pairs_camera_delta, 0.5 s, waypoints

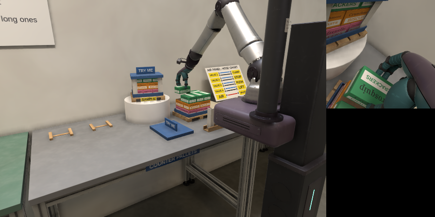R 125 -150 1346, 3 95 30, -52 -24 82, 53, tips 15 9 124, 24 77 125, 6 77 125, -10 42 56, -22 42 51. Base. Camera 1275, -3 -96 -29

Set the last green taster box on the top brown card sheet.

position x=-1 y=+19 z=+6 rotation rx=-0.2 ry=+0.3 rz=+0.1 grip=-15 thumb thumb_x=+1 thumb_y=+12 thumb_z=+0 index index_x=-1 index_y=-6 index_z=+0 middle middle_x=+0 middle_y=-6 middle_z=-1 ring ring_x=+0 ring_y=+0 ring_z=+0 little little_x=+1 little_y=-1 little_z=+1 | base forward=+0 left=+0 turn_left=+0.0
